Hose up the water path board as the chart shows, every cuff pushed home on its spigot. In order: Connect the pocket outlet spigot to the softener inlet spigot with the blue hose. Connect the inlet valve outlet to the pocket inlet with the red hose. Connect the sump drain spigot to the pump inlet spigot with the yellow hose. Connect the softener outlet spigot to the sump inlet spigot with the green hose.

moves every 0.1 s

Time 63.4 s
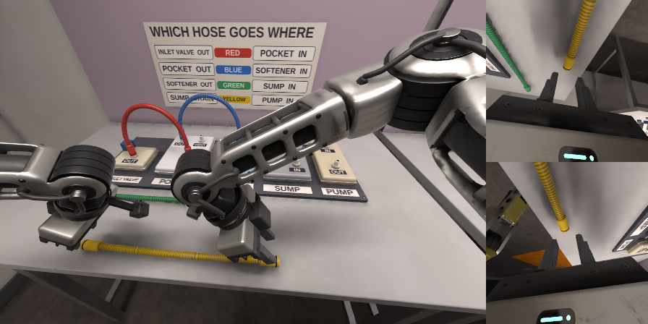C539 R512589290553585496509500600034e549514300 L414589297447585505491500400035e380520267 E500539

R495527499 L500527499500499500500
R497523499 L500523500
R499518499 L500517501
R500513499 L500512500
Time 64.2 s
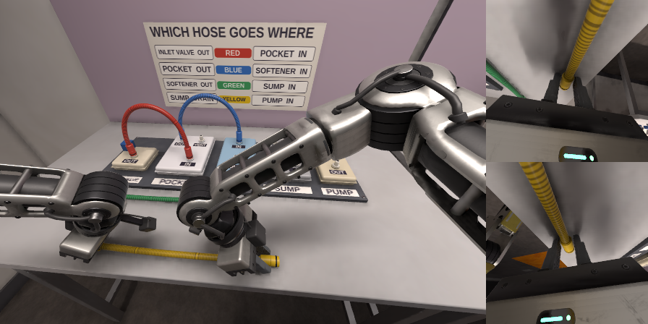C539 R510601289552585496508500600025e545522301 L413601297447585504492500400026e382525271 E500539

R501503500
R501503500500500500474 L500501500500500500474
hold
hold
hold
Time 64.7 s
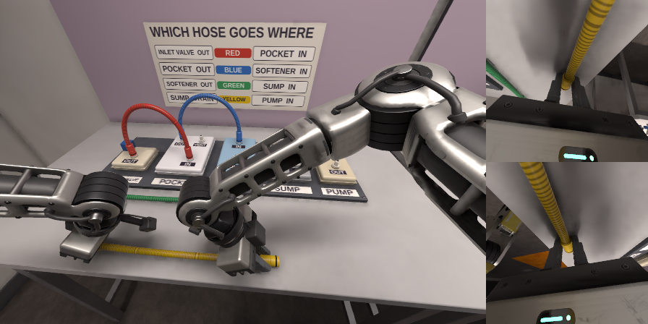C539 R510601289552585496509500600019e545522301 L414601297447585505492500400020e382525271 E500539

R502497501501500502500 L502496502501500497500
R504490503504500505500 L505490504502500494500
R505480506507500509500 L510480507505500490500
R506474510509501512500 L513473509507499487500
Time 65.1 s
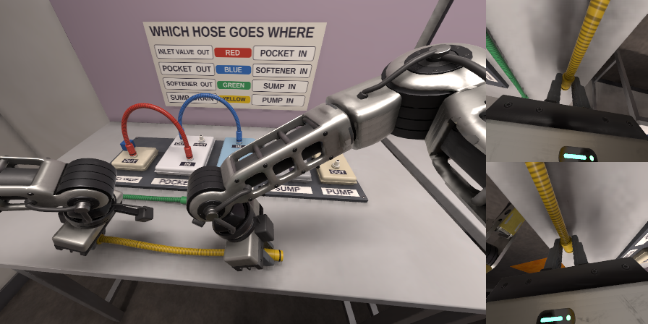C539 R512595291544590502509493599019e551518301 L416595299456590509492506401020e379523267 E500539

R508471514509502514500 L516470512508499484500
R511471515510502515500 L519471514508499483500
R512473517510503515500 L523473516508498483500
R513476520510503515500 L526476519507497484500
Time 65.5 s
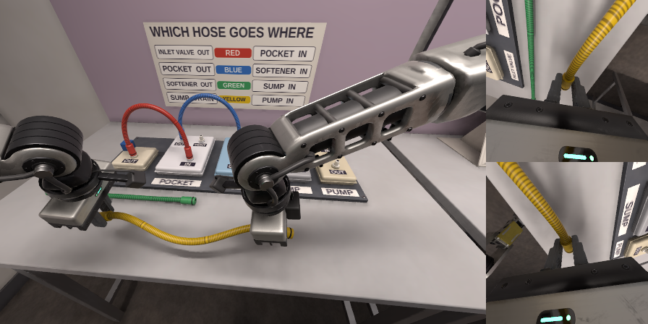C539 R517584298523596515515482597019e569508297 L425583305479596519498519402020e375521259 E500539

R515479522510504515500 L527479522507496484500e502491501
R517481524510504515500 L529481523507496483500
R518482526510505515500 L533484524507496483500
R519483528509505515500 L535486526507495484500
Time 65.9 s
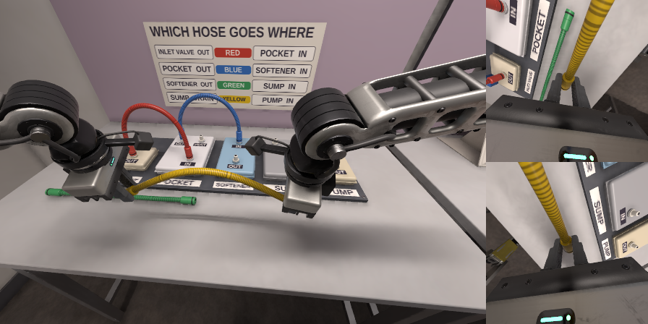C539 R524575308503596528527472592019e590507288 L438575315501596528510528405020e377518261 E500539

R520485529509505514500e541507473 L537487528507494484500
R520487530509506514500e537510473 L540486529507494483500
R520489532509507515500e533514473 L543488531506494483500
R522491534508507515500 L545491533506494483500
